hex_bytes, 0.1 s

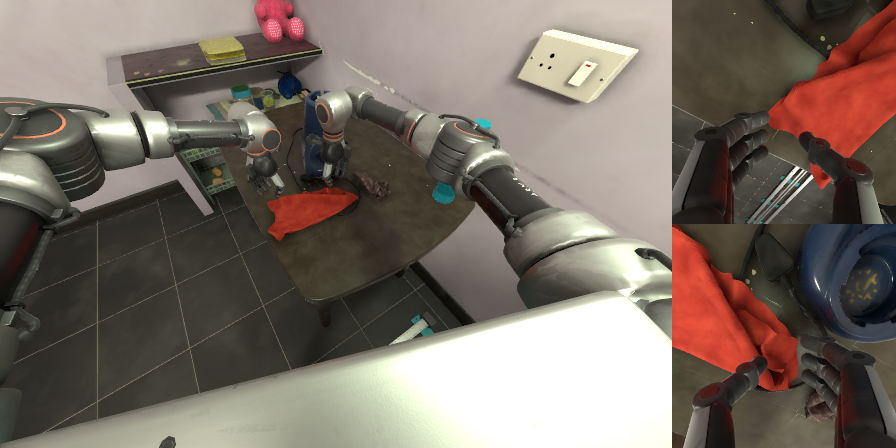R -9 524 590, 0 100 0, 43 0 90, 38, tips 0 -28 145, 23 27 147, 0 27 147, -23 27 147. L -212 523 524, 0 100 0, 87 0 -49, 34, tips 0 26 145, 23 -25 147, 0 -25 147, -23 -25 147. Base. Head -12 53. Camera 597, 0 80 60, 100 0 0

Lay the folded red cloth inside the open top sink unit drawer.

800800800800800800B2F800800800800800800800800800800800800800800800800800800BC7800800800800800800800800800800800800800800800800800
